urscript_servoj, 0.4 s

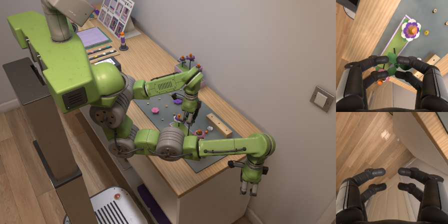R joints 44 11 71 25 129 136 41, 444 -554 165, 0 0 -100, 72 69 0, 24, tips 19 -20 130, 18 20 131, -18 20 130, -18 -20 130. L joints -41 19 55 39 120 148 11, 474 -149 179, 0 0 -100, 87 50 0, 13, tips 18 16 130, 18 -14 130, -18 -15 131, -18 14 131. Torso joints 751. Base. Camera -178 -898 1180, 42 59 -69, 82 -57 0
servoj([0.7738, 0.1880, 1.2415, 0.4385, 2.2477, 2.3737, 0.7099]) # right
rq_move(207) # right
set_thumb([0.019, -0.020, 0.130]) # right
set_index([0.018, 0.020, 0.131]) # right
set_middle([-0.018, 0.020, 0.130]) # right
set_ring([-0.018, -0.020, 0.130]) # right
servoj([-0.7210, 0.3293, 0.9619, 0.6802, 2.0923, 2.5819, 0.1948]) # left
rq_move(228) # left
set_thumb([0.018, 0.016, 0.130]) # left
set_index([0.018, -0.014, 0.130]) # left
set_middle([-0.018, -0.015, 0.131]) # left
set_ring([-0.018, 0.014, 0.131]) # left
set_torso([0.751])
set_base([0.000, 0.000, 0.0000])

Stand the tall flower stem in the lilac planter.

set_thumb([0.019, -0.019, 0.130]) # right
set_index([0.018, 0.019, 0.131]) # right
servoj([-0.7222, 0.3268, 0.9148, 0.7125, 2.1233, 2.5429, 0.2269]) # left
rq_move(235) # left
set_thumb([0.018, 0.014, 0.130]) # left
set_index([0.018, -0.011, 0.129]) # left
set_middle([-0.018, -0.011, 0.129]) # left
set_ring([-0.018, 0.010, 0.129]) # left
set_base([0.000, 0.000, -0.0002])
